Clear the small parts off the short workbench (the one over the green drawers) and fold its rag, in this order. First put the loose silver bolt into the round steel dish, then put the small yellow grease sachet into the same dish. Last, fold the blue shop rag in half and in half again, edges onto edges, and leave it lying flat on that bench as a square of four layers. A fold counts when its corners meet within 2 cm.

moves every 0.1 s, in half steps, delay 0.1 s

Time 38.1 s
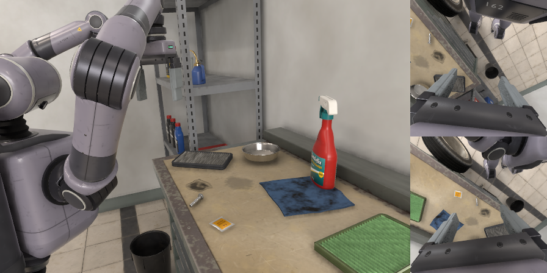C516 R471524417500600501410500544094e465504354 L423527471500600500411500545094e358500460

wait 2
R503502497500502500500
R511504490502504500500
R516506483503508503500
R522508478505512503500e504518476
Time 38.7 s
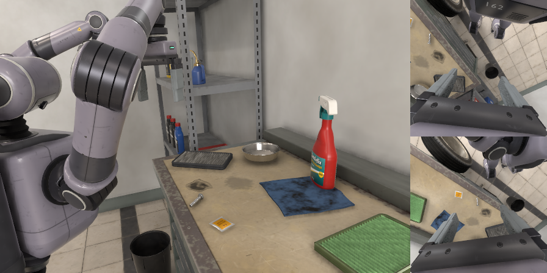C516 R472524416499600501411499546094e466504353 L423527471500600500411500545094e358500460

R529512474507514504500e501522469
R533516467509516504500e505528464
R538522464509518506500e511536462
R540530460508520508500e514542460
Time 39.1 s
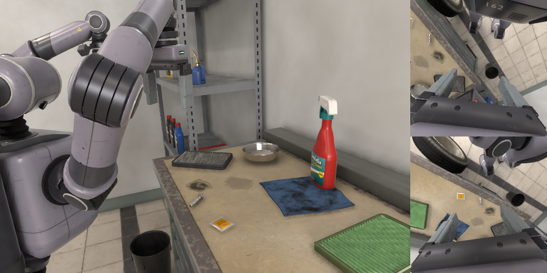C516 R478527410496600507417493555094e467509347 L423527471500600500411500545094e358500460

R540536460510520511500e516548459
R540544460509520513500e518556459
R540552464509518513500
R538558470509516514500
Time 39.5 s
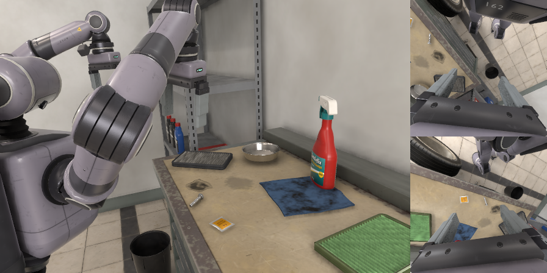C516 R487535402490598516427482566094e470519338 L423527471500600500411500545094e358500460

R534564477506514516500
R530570487506512516500e529572480
R525574498504508515500e536578488
R518576509503504515500e537574499
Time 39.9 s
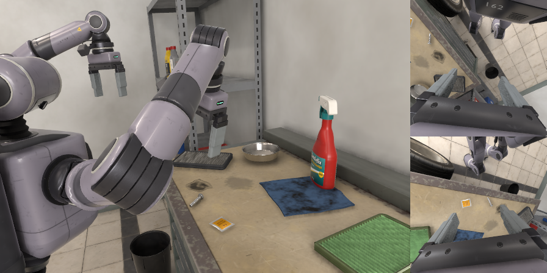C516 R494549398480595523436470571094e476534332 L423527471500600500411500545094e358500460

R512576519501502515500e539572507
R507572529499498512500e541570516
R501566537500494508500e541564524
R495562546497492505500e543558533
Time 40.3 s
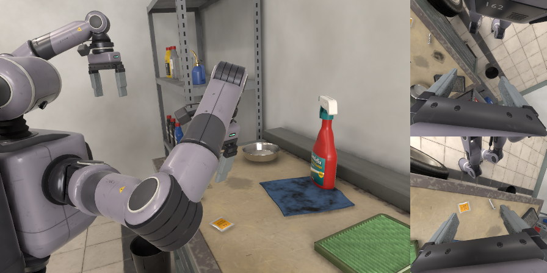C516 R496566403470592524439462570094e486553335 L423527471500600500411500545094e358500460

R490554549495490503500e542546539
R485548552494486501500e541536543
R483542553495486497500e538526546
R481534551494486492500e533518549 Le502502499
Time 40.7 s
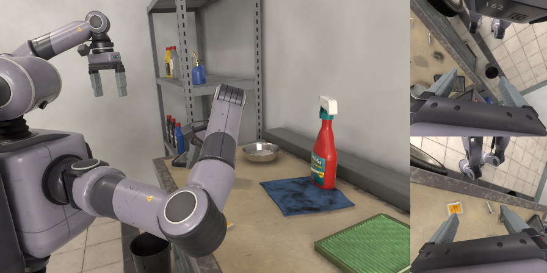C516 R493577414468593517434465566094e495561344 L423527471500600500411500545094e358500460

R480528549493486488500e533508549
R481522545493486486500e530498546
R484518539494488484500e525494543
R485512536494490484500
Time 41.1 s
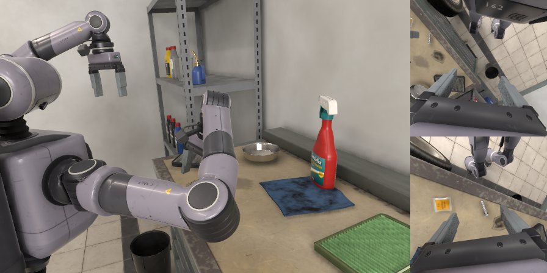C516 R490582423476597509425475561094e500561354 L423527471500600500411500545094e358501459

R488508532494490482500
R490508526494492482500e513486538
R493504519494494482500e509484531
R496502516496494485500e505472522 Le500500502
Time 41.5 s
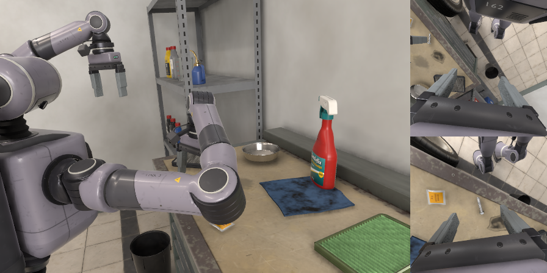C516 R488583429486599504419486557094e503560361 L423527471500600500411500545094e358500460

R499502514496496485500e504474517
R499498512497496485500e501470515
R498496508497496487500
R499500504498498491500
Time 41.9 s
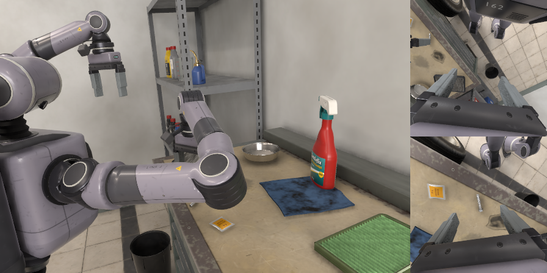C516 R487583431497600501417497555094e504555365 L423527471500600500411500545094e358500460

R501502504
hold
R500500500500500500500
hold
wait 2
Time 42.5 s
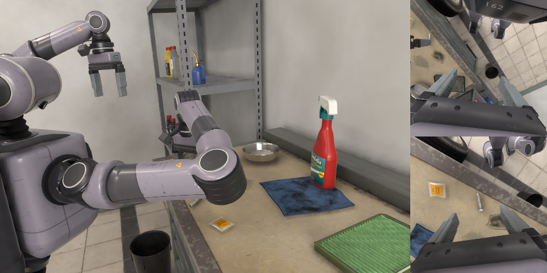C516 R487584432500600500416500555094e505553366 L423527471500600500411500545094e358500460

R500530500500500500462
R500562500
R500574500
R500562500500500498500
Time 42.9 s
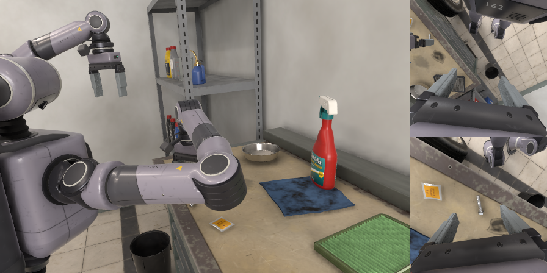C516 R487592432500600500416500555090e504555365 L423527471500600500411500545094e358500460

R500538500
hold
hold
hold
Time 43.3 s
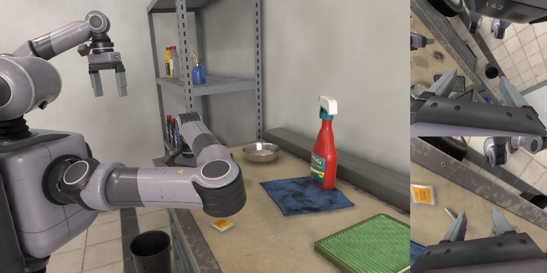C516 R487598432500600500416500555056e504558363 L423527471500600500411500545094e358500460

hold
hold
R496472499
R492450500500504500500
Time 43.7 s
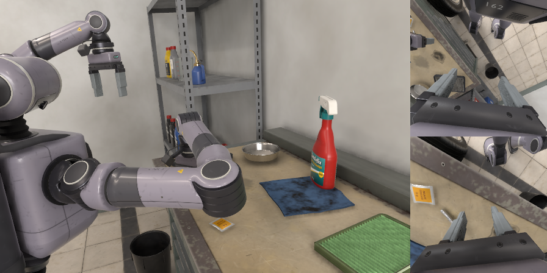C516 R487596432500600500416500555056e504557364 L423527471500600500411500545094e358500460

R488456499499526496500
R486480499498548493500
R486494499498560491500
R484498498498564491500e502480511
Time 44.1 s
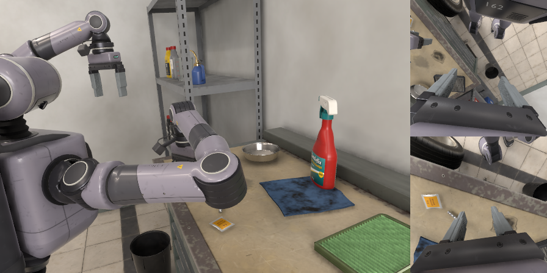C516 R484591432504600498435504576056e505554367 L423527471500600500411500545094e358500460

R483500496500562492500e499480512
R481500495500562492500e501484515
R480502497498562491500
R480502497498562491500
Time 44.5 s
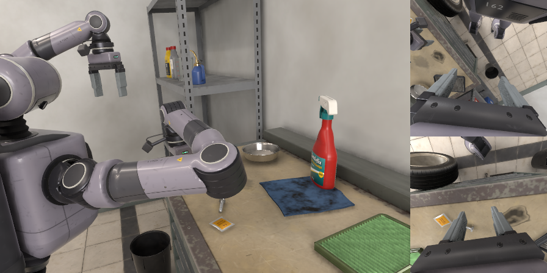C516 R481591431508600495470507595056e505551369 L423527471500600500411500545094e358500460

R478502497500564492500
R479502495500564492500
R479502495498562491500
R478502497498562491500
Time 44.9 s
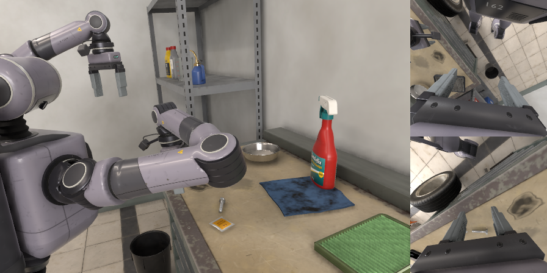C516 R476591430511599489515509598056e505548373 L423527471500600500411500545094e358500460

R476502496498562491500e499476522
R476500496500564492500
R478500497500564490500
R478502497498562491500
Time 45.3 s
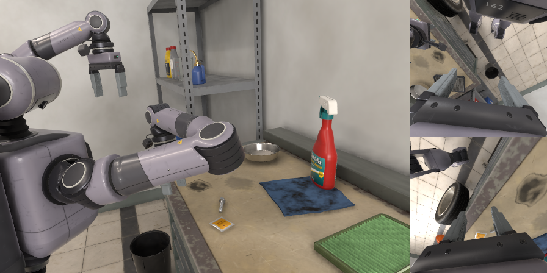C516 R472591429511598483557508582056e505544378 L423527471500600500411500545094e358500460

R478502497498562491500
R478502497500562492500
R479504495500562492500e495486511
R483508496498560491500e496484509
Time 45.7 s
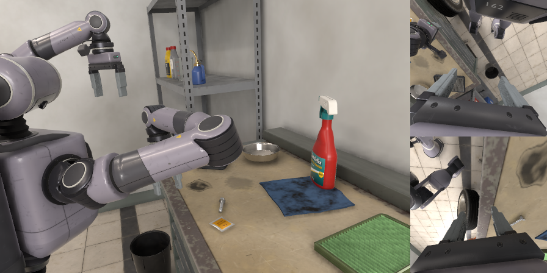C516 R467592428508597477587504549056e505541382 L423527471500600500411500545094e358500460

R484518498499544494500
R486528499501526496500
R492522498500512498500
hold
